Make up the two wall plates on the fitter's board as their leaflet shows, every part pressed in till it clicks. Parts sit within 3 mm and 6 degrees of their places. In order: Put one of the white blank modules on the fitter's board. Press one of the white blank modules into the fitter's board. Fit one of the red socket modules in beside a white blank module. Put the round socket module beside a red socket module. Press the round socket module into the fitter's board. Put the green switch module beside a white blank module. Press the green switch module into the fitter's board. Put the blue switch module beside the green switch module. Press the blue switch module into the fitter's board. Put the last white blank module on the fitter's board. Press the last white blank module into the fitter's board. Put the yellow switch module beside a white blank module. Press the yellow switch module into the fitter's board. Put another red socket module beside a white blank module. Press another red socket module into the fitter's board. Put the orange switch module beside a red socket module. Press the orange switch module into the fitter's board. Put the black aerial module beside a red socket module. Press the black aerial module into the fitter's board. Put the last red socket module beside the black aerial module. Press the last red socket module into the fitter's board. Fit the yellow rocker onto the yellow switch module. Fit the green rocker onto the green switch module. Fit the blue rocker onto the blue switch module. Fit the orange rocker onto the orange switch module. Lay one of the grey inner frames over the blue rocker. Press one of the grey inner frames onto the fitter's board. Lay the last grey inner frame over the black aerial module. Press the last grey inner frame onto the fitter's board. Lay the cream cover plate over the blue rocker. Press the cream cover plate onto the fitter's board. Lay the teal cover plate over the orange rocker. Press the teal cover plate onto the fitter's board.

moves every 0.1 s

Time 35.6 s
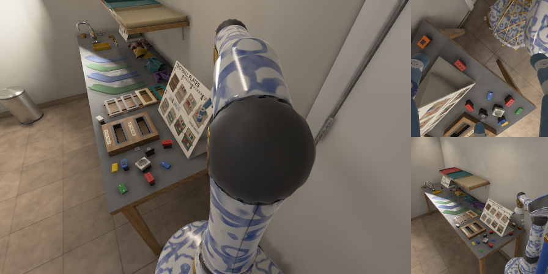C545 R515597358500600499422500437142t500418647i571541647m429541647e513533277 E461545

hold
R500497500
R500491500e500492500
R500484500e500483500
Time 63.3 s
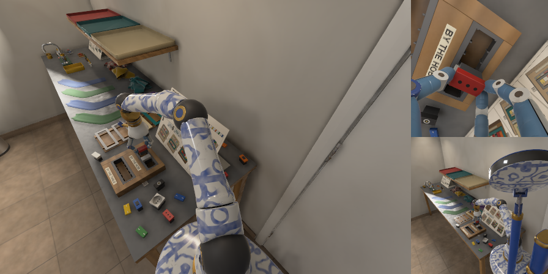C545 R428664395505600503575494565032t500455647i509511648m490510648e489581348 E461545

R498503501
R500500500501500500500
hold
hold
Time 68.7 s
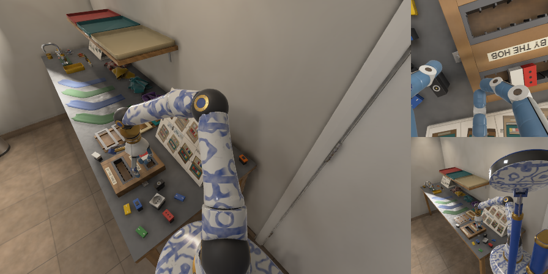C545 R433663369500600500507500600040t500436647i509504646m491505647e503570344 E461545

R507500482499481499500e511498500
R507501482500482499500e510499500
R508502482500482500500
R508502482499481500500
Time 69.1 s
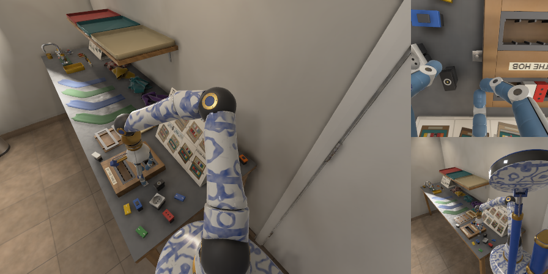C545 R436663361500600500478500598040t500436647i509504646m491505647e508568344 E461545

R508503482499482500500
R507504482499482500500
R507504482500482499500e508501501
R507505482500482499500
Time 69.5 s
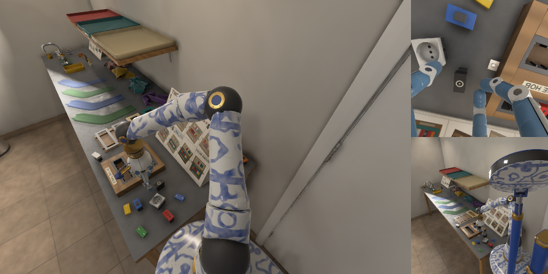C545 R439665353500600500452500588040t500436647i509504646m491505647e511568343 E461545

R508506482499481500500
R507505482499481500500
R507506482500482500500
R508507482500482500500
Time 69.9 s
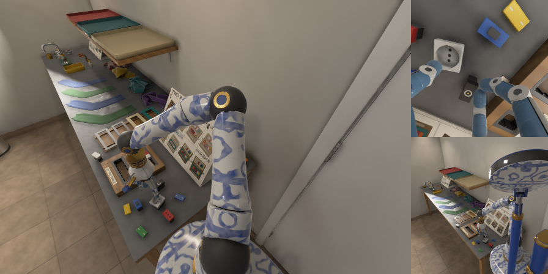C545 R443668345500600500429500571040t500436647i509504646m491505647e514567343 E461545

R508506482499482500500e506505503
R507506484499484499500
R505505488500487499500
R503503490500491500500
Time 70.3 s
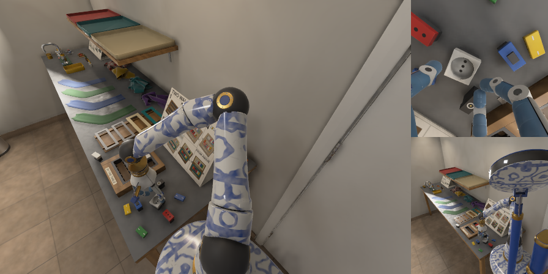C545 R445670338501600500415500553040t500436647i509504646m491505647e516568344 E461545

R502501495500495500500
hold
R500500500499500500500
hold
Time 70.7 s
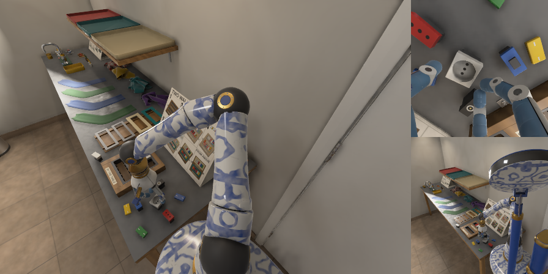C545 R446670337500600499414501550040t500436647i509504646m491505647e516569344 E461545

hold
Re490483487
Re479466473
Re475464468
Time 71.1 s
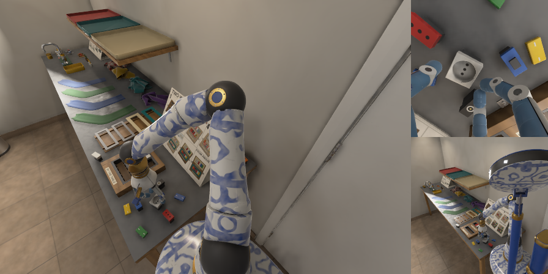C545 R446671337501600499414501550040t500436647i509504646m491505647e512561338 E461545

R499499500e475470468
Re475475469
Re476480471
Re478484474
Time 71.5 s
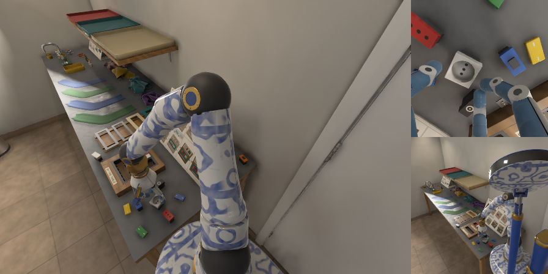C545 R446670337501600499414501551040t500436647i509504646m491505647e501550325 E461545

Re479487475
Re480490477
Re484493481
R500499500
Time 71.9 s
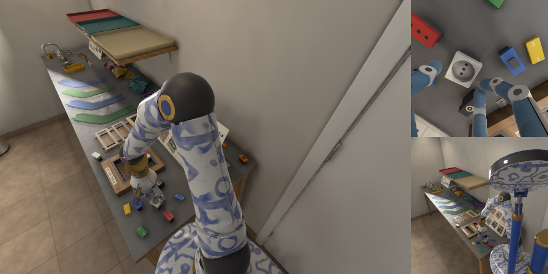C545 R446670338501600499414501551040t500436647i509504646m491505647e493545315 E461545

hold
R500500500
hold
Rt500499500
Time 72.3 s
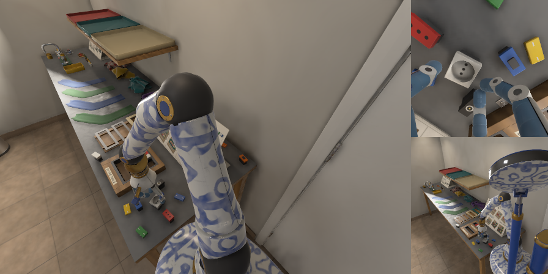C545 R445670337501600499414501551040t500436647i509504646m491505647e492545314 E461545

R501504500
R501512499501499501500
R501514499
R502512499
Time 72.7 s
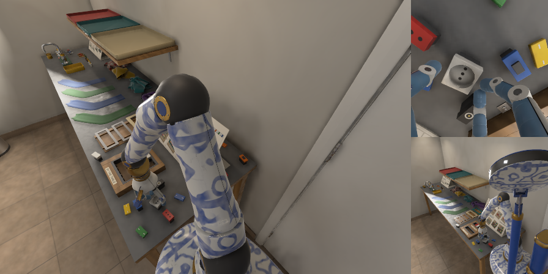C545 R446675337500600500413500550040t500435647i509504646m491505647e491547316 E461545

R503509499
R503507499
R502505499
hold
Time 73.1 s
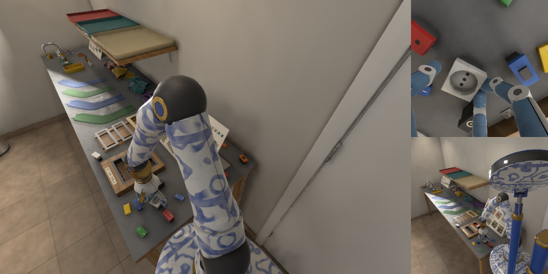C545 R447678337500600500413500550040t500435647i509504646m491505647e489548317 E461545

hold
Rt500503500
Rt500512501
Rt500512501
Rt500512500
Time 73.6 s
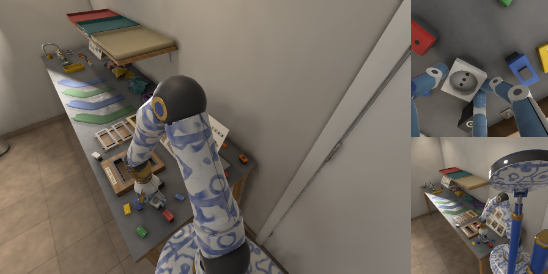C545 R447678337500600500413500550033t500446647i509504646m491505647e489548317 E461545

Rt500512500
Rt500512499
Rt500512499m500499500
Rt500512498i501499500m500497499
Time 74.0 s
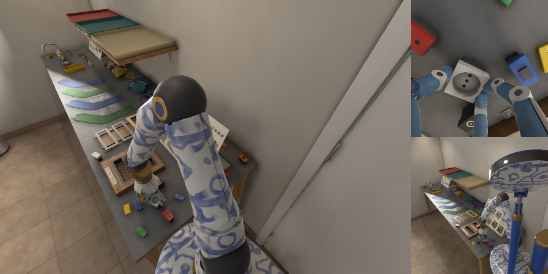C545 R447678337500600500413500550030t500453647i509507647m491507647e489548317 E461545

Rt500513498m500495499
Rt500513498i501498500m501493499
Rt500513498i501498501m502492499
Rm502492498
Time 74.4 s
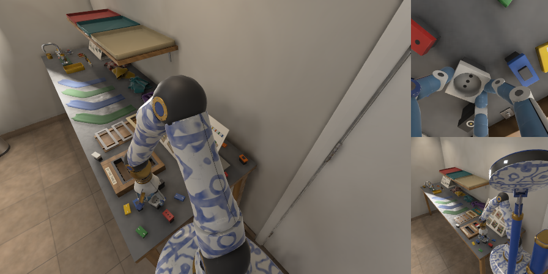C545 R447678337500600500413500550030t500454647i509508648m492508648e489548317 E461545

hold
R500499500
R500492500
R500485499
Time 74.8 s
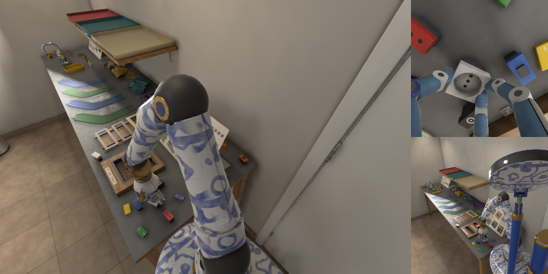C545 R447675337500600500413500550030t500454647i509508648m492508648e490547316 E461545

R501483499
R501485500
R500491500
hold
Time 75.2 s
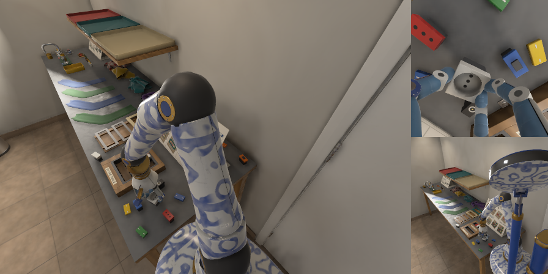C545 R447670337500600500413500550030t500454647i509509648m492508648e493544313 E461545

hold
hold
R498496504499505500500
R496492508499509499500
R495488511499513499500
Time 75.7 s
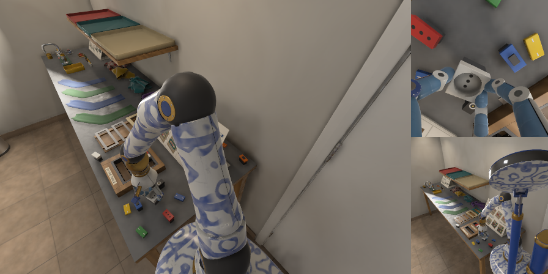C545 R446668338500600499417501556030t500454647i509509648m492508648e493544313 E461545

R494486514499516499500
R494486517499518499500
R493488518499518499500
R492488519500518499500
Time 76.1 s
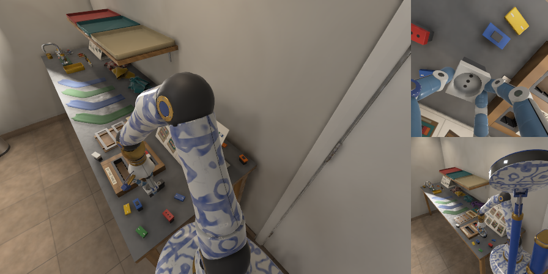C545 R444663344502600498432503573030t500454647i509509648m492508648e492545313 E461545

R492489520500518499500
R492491521500518499500
R492492521501518500500
R492492521501518500500
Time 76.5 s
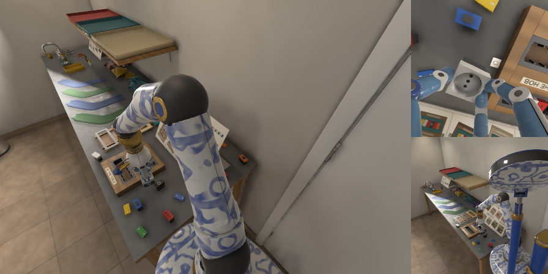C545 R440659354502600497458503591030t500454647i509509648m492508648e490547316 E461545

R492492522501518499500
R492494522501518499500
R492495521501518500500
R492496521501518500500
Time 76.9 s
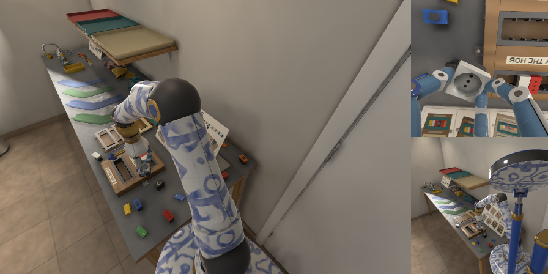C545 R436656364503600497485503599030t500454647i509509648m492508648e486550319 E461545

R492497522501518500500
R492498523501518499500
R491499523501518500500
R491501523502518500500
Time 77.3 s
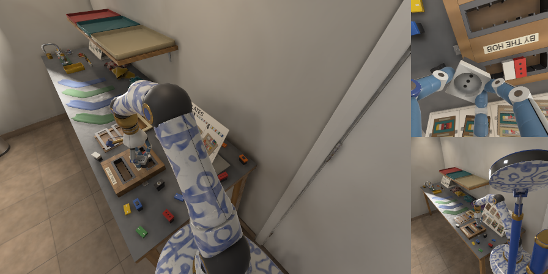C545 R432655374503600497513502599030t500454647i509509648m492508648e481556324 E461545

R493502523502518500500
R492502523502518500500
R492503523502518500500
R491505522502518500500
